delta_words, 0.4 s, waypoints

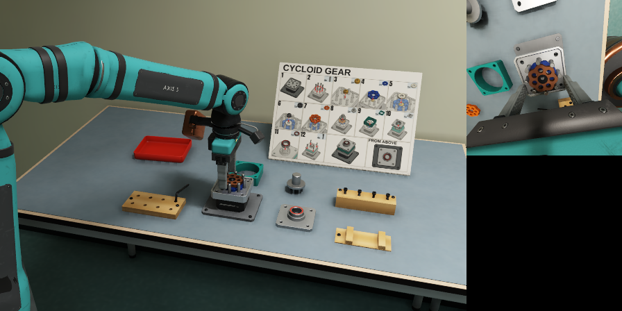R -20 658 1057, 0 100 0, -26 0 -97, 74. Camera 749, 0 49 87, 100 1 0

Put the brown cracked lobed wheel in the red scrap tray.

R left 1 down 4 tipaway 0
